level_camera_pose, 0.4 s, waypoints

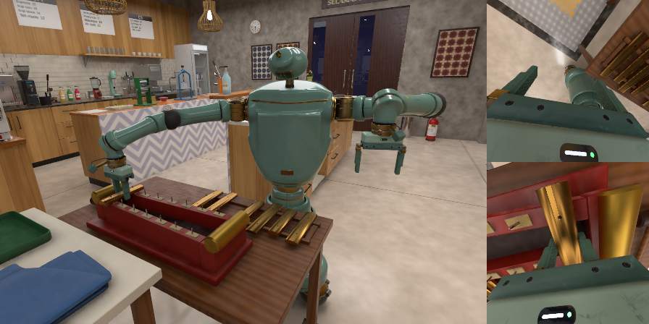R -475 436 933, 0 100 0, -86 0 51, 40. L 426 313 816, 0 100 1, -98 0 20, 110. Base. Camera 555, -1 32 95, 100 3 0
R381609483500600500414500551040 L607578454500600501402500520110 B500500500

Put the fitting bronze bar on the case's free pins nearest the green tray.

R381609483500600500414500551055
